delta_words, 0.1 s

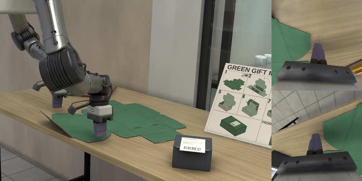R -104 494 1363, 7 99 -11, -56 13 82, 0. L -323 494 1705, -7 99 12, -45 -14 88, 0. Base. Camera 532, 1 24 97, 100 -4 0

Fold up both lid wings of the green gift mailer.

R down 13 cw 2 open 1 L down 12 ccw 5 open 1
